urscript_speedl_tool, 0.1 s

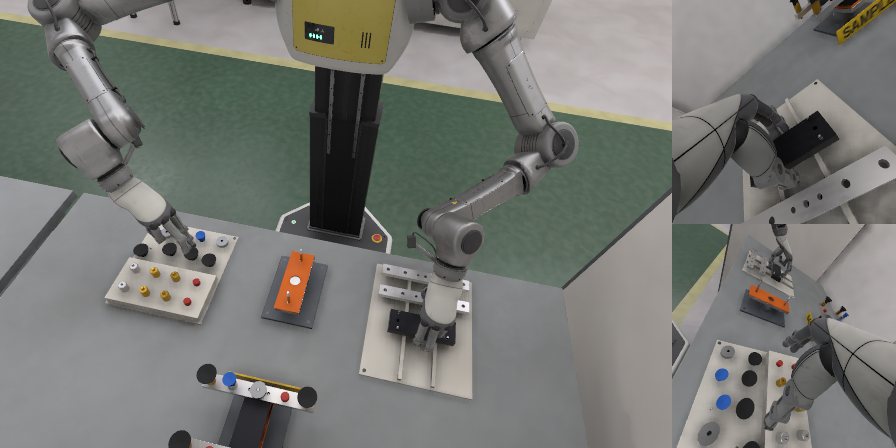R -332 727 504, 0 100 0, 83 0 -55, 104, tips 9 -10 133, 26 112 135, 6 113 135, -11 43 72. L 238 826 343, 0 100 0, 20 0 98, 62, tips 12 -12 134, 26 -90 135, 6 -90 135, -11 -43 71. Base. Camera 860, 4 80 60, 100 -5 0

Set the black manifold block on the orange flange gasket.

speedl(in_tool([0.000, 0.000, 0.000, 0.00, 0.00, 0.00]), a=5) # right
rq_move(0) # right
set_thumb([0.000, 0.000, 0.000]) # right
set_index([0.000, 0.000, 0.000]) # right
set_middle([0.000, 0.000, 0.000]) # right
set_ring([0.000, 0.000, 0.000]) # right
speedl(in_tool([0.000, 0.000, 0.000, 0.00, 0.00, 0.00]), a=5) # left
rq_move(125) # left
set_thumb([0.005, -0.015, 0.000]) # left
set_index([0.000, 0.015, 0.000]) # left
set_middle([0.000, 0.017, 0.000]) # left
set_ring([0.000, 0.000, 0.000]) # left
set_base([0.000, 0.000, 0.00])
